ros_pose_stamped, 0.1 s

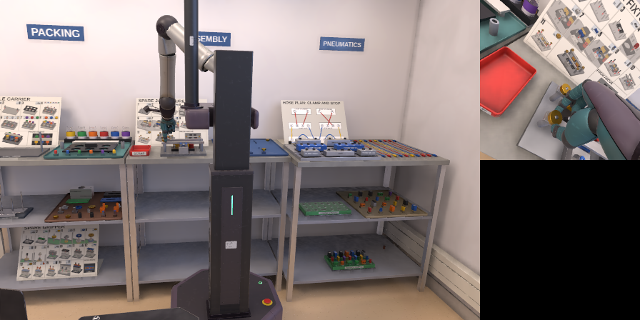R 420 284 84, 0 0 -100, 100 5 0, 8, tips 12 31 123, 18 64 126, 7 45 63, -10 42 56, -22 41 51. Base. Camera -1489 188 472, 96 -15 -25, -15 -99 3
pose: {position: {x: 0.4196, y: 0.2841, z: 0.0835}, orientation: {x: -0.690, y: -0.724, z: 0.000, w: 0.002}}
gripper: {position: 0.0082}
thumb: {thumb_x: 0.0124, thumb_y: 0.0312, thumb_z: 0.1233}
index: {index_x: 0.0178, index_y: 0.0637, index_z: 0.1255}
middle: {middle_x: 0.0067, middle_y: 0.0451, middle_z: 0.0627}
ring: {ring_x: -0.0101, ring_y: 0.0423, ring_z: 0.0561}
little: {little_x: -0.0218, little_y: 0.0415, little_z: 0.0509}
base: {forward: 0.0000, left: 0.0000, turn_left: 0.000}

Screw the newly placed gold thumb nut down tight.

pose: {position: {x: 0.4174, y: 0.2836, z: 0.0813}, orientation: {x: -0.746, y: -0.666, z: 0.006, w: 0.003}}
gripper: {position: 0.0000}
thumb: {thumb_x: 0.0210, thumb_y: 0.0571, thumb_z: 0.1134}
index: {index_x: 0.0200, index_y: 0.0365, index_z: 0.1142}
middle: {middle_x: 0.0067, middle_y: 0.0452, middle_z: 0.0626}
ring: {ring_x: -0.0101, ring_y: 0.0432, ring_z: 0.0557}
little: {little_x: -0.0214, little_y: 0.0414, little_z: 0.0508}
base: {forward: -0.0002, left: 0.0001, turn_left: 0.000}
